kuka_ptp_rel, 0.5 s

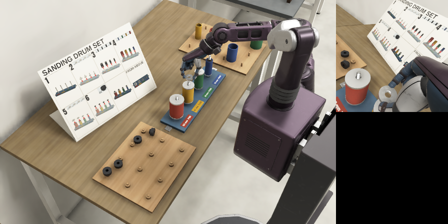R joints 73 68 -80 109 99 -45 9, 467 -172 155, -18 34 -93, 85 53 3, 15, tips 12 20 104, 12 58 105, 5 37 53, -9 35 47, -18 35 43. Torso joints 729. Base. Camera -157 657 1107, 44 -50 -74, -75 -66 0

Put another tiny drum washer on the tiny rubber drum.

PTP_REL {A1 -2.50, A2 3.26, A3 4.37, A4 -20.71, A5 17.59, A6 -9.84, A7 -27.39}
GRIP(0.0)
SET_torso({t1 2.1})
